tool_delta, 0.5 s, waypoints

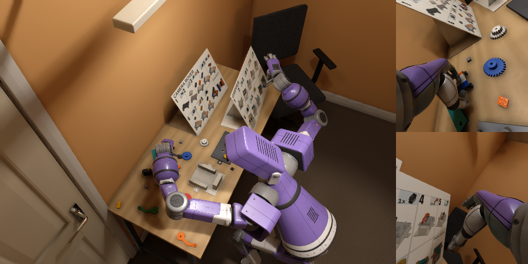R 365 1256 1330, -7 77 64, -8 -64 76, 96, tips 15 -12 123, 21 106 124, 4 106 125, -13 107 122. L -185 1466 899, -13 99 0, -11 -2 -99, 12, tips 18 -28 107, 18 -65 107, 7 -44 68, -10 -41 61. Base. Camera 1495, -1 82 58, 100 2 0

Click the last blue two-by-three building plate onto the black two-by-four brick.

R500501499t500500500i500500500m500500500r500500500 L495499498500500500499t500499499i500499500m499500506r500501505 B500500500
